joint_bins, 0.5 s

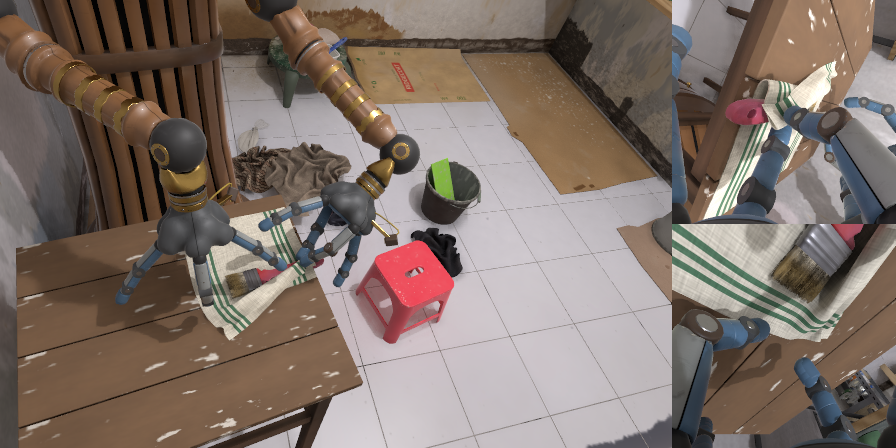R joints -18 -8 -19 96 -15 -73 44, 475 11 773, 34 0 -94, 94 -9 33, 43, tips 0 -33 179, 144 0 159, 0 30 179, -141 0 161. L joints -3 -10 28 80 59 -85 130, 452 218 758, 27 -77 -58, 91 0 42, 0, tips 0 14 181, 115 0 177, -1 -4 181, -116 0 177. Torso joints 563. Camera 934 -37 1540, -53 34 -77, 38 91 15

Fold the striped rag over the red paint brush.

133 142 126 120 140 110 159 69 128 126 128 128 128 128 128 128 128 126 128 126 128 128 128 128 128 128 128 0 128 128 128 128 128 128 128 128 128 128 128 128 128
